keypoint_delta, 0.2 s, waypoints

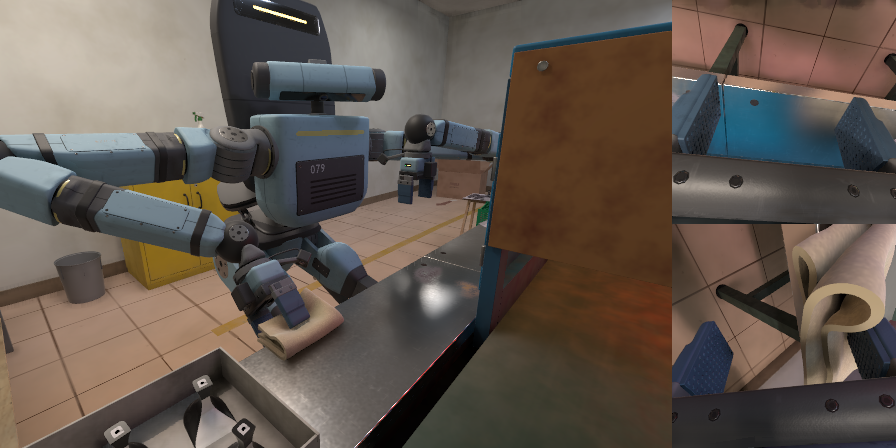R -90 320 470, 52 71 -48, 52 -71 -48, 94. L 215 181 866, 0 100 0, 68 0 73, 94. Camera 1060, 0 29 96, 100 1 0

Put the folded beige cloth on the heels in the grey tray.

R501493498503495496494509504 L500500500
